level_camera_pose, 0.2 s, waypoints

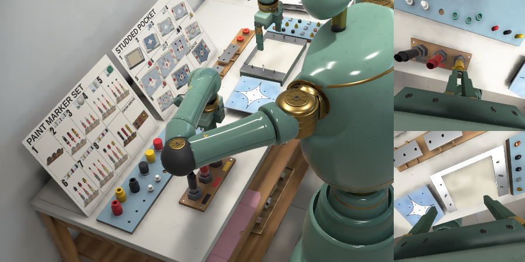R 112 1236 1710, 0 100 0, 58 0 81, 110. L -98 1250 1264, 0 100 0, 43 0 90, 11. Base. Camera 1379, -8 69 72, 99 11 0
R528809677500600500558500581110 L475812566500600500543500590011 B500500500

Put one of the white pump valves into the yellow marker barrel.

R528809678 L476813566500600500543500590000
